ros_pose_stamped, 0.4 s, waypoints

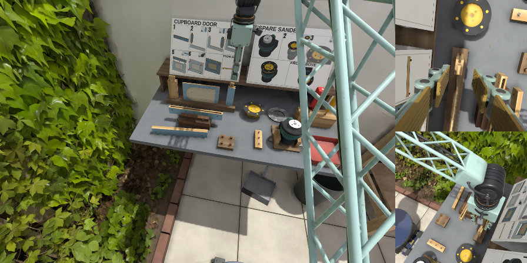R 940 220 1057, 0 0 -100, -100 -1 0, 46. Camera 56 226 1582, 64 14 -75, 21 -98 0
pose: {position: {x: 0.9402, y: 0.2200, z: 1.0571}, orientation: {x: 0.711, y: -0.704, z: 0.000, w: 0.001}}
gripper: {position: 0.0455}

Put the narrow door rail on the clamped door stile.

pose: {position: {x: 0.9455, y: 0.2228, z: 0.9305}, orientation: {x: 0.714, y: -0.701, z: 0.003, w: -0.002}}
